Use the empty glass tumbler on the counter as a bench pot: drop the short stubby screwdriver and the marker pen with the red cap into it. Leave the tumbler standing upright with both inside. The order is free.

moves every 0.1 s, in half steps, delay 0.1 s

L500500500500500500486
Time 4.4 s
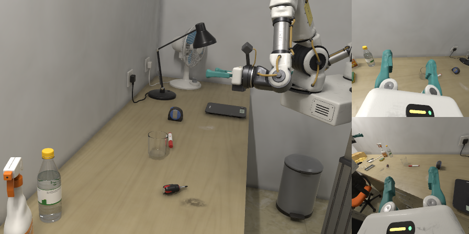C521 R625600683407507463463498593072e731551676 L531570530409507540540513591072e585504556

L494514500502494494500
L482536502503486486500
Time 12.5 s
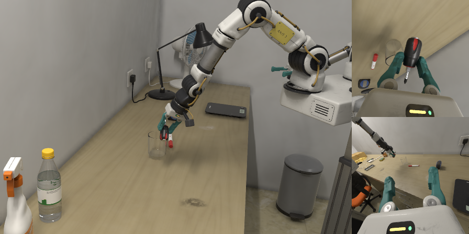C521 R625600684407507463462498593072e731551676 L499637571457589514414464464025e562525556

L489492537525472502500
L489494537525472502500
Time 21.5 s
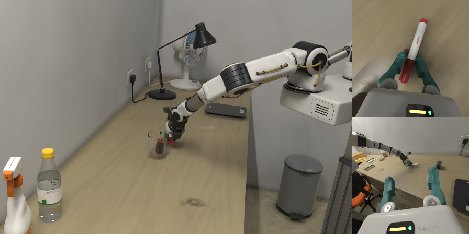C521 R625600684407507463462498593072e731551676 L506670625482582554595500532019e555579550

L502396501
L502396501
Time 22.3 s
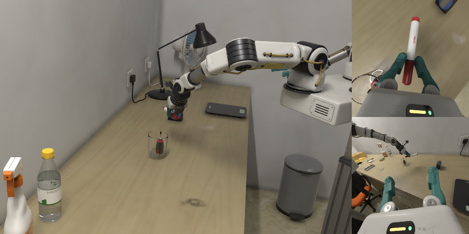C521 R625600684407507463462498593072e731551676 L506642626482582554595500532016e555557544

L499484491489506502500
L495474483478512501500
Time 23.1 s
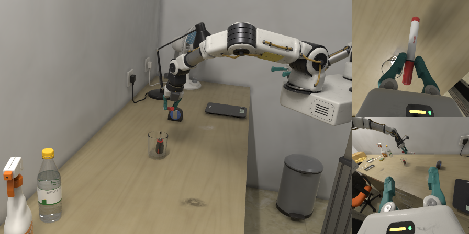C521 R625600684407507463463498593072e731551676 L502632616487596526599510512016e555546550

L484476462466516501500
L484476461466516501500
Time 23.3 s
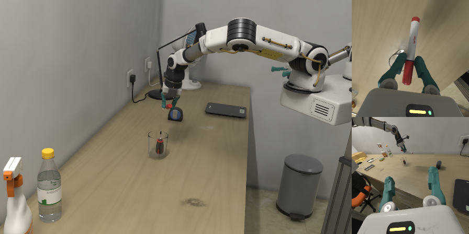C521 R625600684407507463463498593072e731551676 L501630613487598517599512506016e555544552

L482478460467518503500
L483482458467518503500
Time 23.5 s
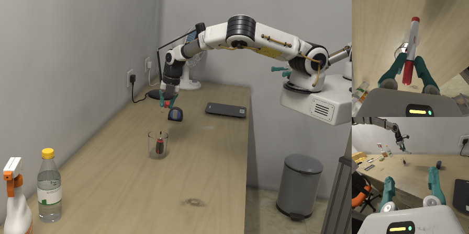C521 R625600684407507463463498593072e731551676 L499628609488599505599512499016e554542555

L483484458465516503500
L483486458466516501500
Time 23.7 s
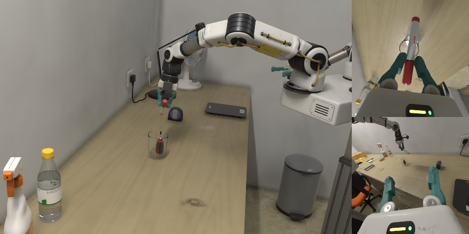C521 R625600684407507463463498593072e731551676 L497626604486599492599513489016e554540557

L481488457465518503500
L480490455467518503500
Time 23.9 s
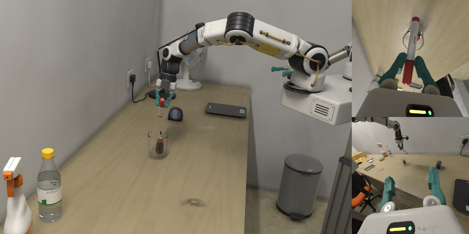C521 R625600684407507463463498593072e731551676 L494624599485597480598511481016e554540560

L480492455467516503500
L480496455465516503500
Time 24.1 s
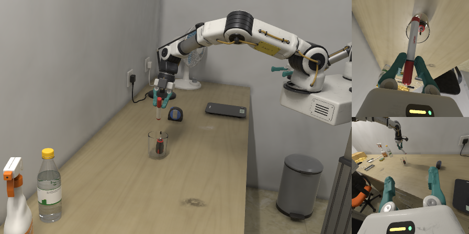C521 R625600684407507463463498593072e731551676 L492624594483594470596509473016e554539563

L482502460468516501500
L483506464470516502500
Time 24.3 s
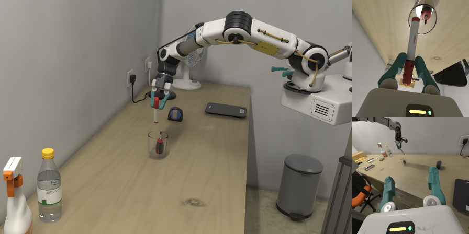C521 R625600684407507463463498593072e731551676 L490624591481590461595507468016e553540565

L487508470473514503500
L491510478480510502500
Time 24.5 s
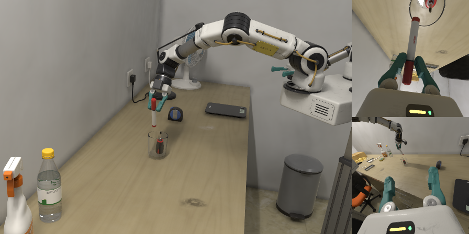C521 R625600684407507463463498593072e731551676 L488625586477584451592502461016e553541567

L496506486489506500500
hold
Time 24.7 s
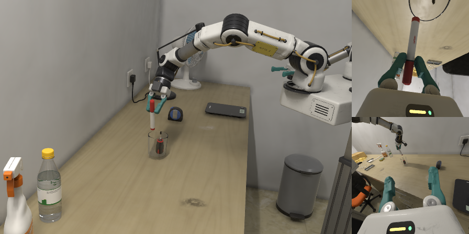C521 R625600684407507463463498593072e731551676 L487626584475581447591500458016e552543569

hold
hold
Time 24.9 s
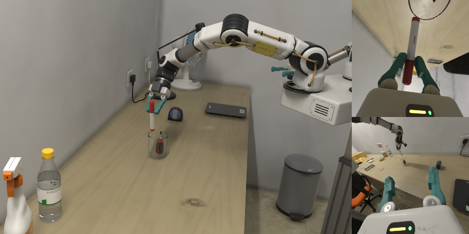C521 R625600684407507463463498593072e731551676 L487626584475580446590500457016e552543569

L504522506
L506546513
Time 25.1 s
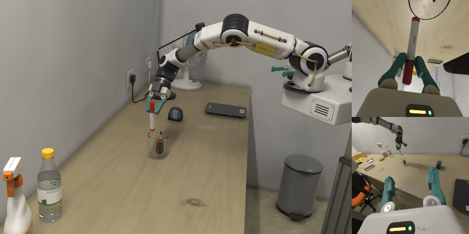C521 R625600684407507463463498593072e731551676 L487626584475580446590500457016e552543569

L507560517
L506560519
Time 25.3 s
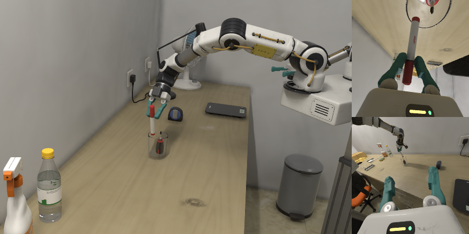C521 R625600684407507463463498593072e731551676 L487633586475580446591500458016e551546571

L506560519
L507556517
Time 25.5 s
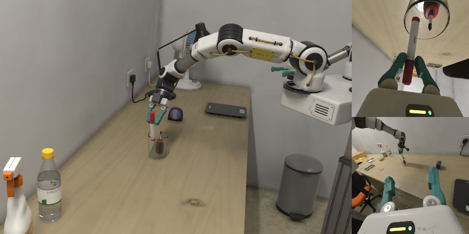C521 R625600684407507463463498593072e731551676 L487638587475580446591499458016e550551573

L505546515
L505536510501500503518
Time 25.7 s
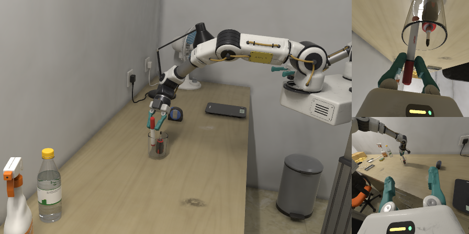C521 R625600684407507463463498593072e731551676 L488646590475580446591500458016e550557576

L504518506
L503504503
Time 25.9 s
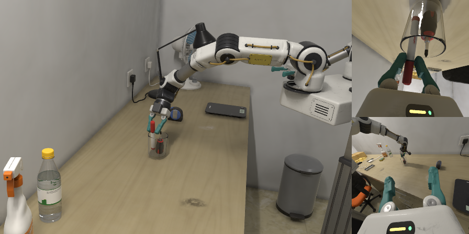C521 R625600684407507463463498593072e731551676 L488649591475580446591500458016e550560578

hold
hold
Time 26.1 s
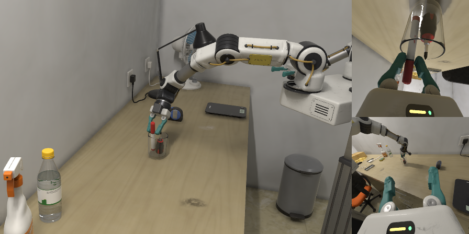C521 R625600684407507463463498593072e731551676 L488650591474580446591501458026e550561578

L501498498
hold
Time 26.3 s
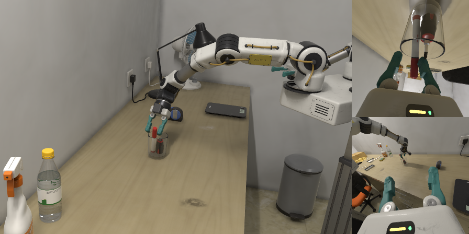C521 R625600684407507463463498593072e731551676 L488650591474580446591501458034e550560578

hold
L504464499
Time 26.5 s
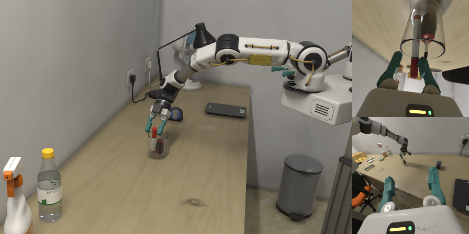C521 R625600684407507463463498593072e731551676 L488650591474580446591501458034e550561578

L511430504
L531416513
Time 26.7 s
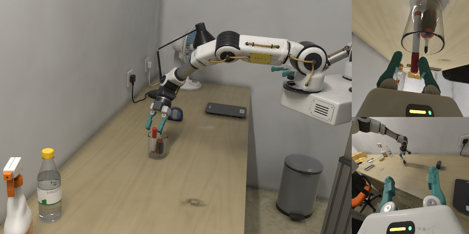C521 R625600684407507463462498593072e731551676 L489645591474580446591501458034e550558577

L553416519500500500538
L574428524
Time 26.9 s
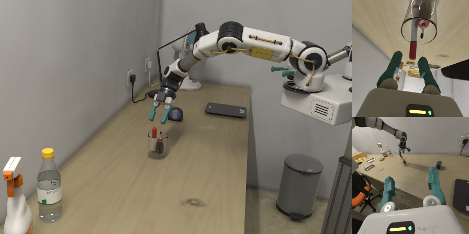C521 R625600684407507463462498593072e731551676 L491638593474580447590501457034e551550575

L587440524499498497500
L586454522
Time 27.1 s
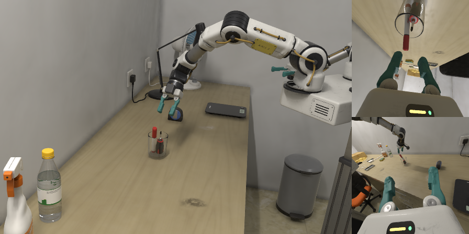C521 R625600684407507463462498593072e731551676 L499630595473580447590502457034e553541574

L576464518
L547480510
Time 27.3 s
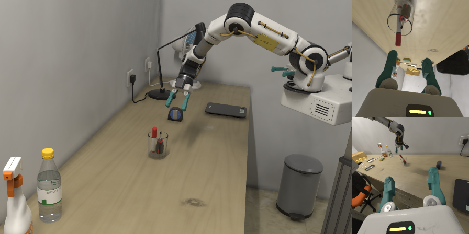C521 R625600684408507463462498593072e731551676 L510624599474580447590501457066e555534573

hold
hold
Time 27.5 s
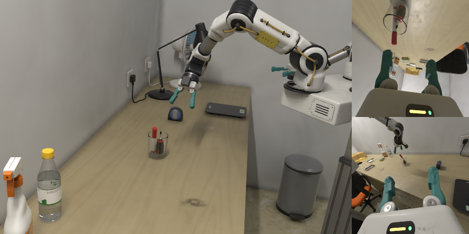C521 R625600684407507463462498593072e731551676 L514623600474580447590501457072e557531573

hold
L503498497
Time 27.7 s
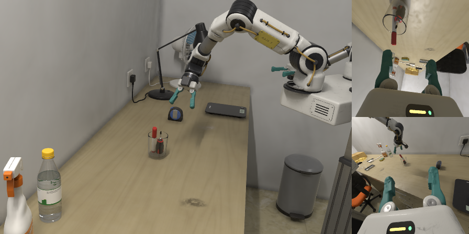C521 R625600684407507463462498593072e731551676 L514623600475580446591500458072e557531574

hold
hold
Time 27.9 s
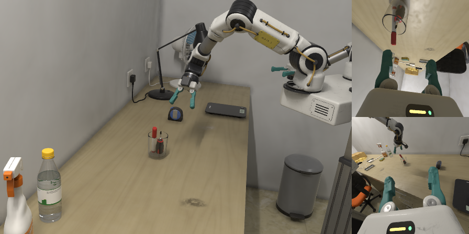C521 R625600684407507463462498593072e731551676 L514623599475580446591500458072e557531573

hold
hold
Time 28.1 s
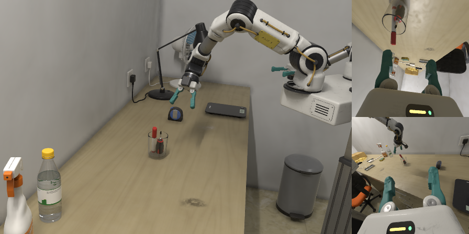C521 R625600684407507463463498593072e731551676 L514623599475580446591500458072e557531573

hold
hold
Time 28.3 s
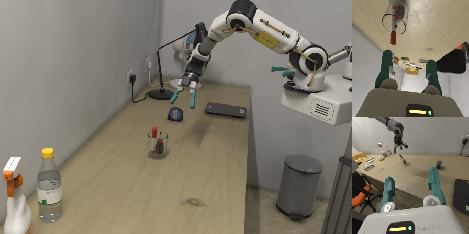C521 R625600684407507463463498593072e731551676 L514623599475580446591500458072e557531573

hold
hold
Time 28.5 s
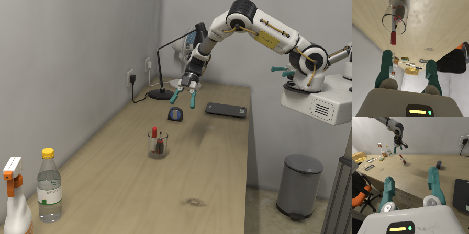C521 R625600684407507463463498593072e731551676 L514623599475580446591500458072e557531573

hold
hold
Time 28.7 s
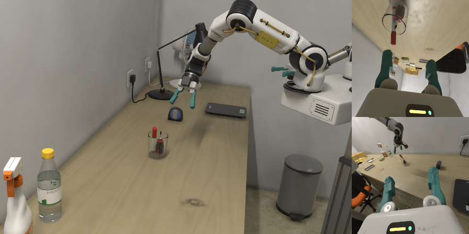C521 R625600684407507463463498593072e731551676 L514623599475580446591500458072e557531573

done
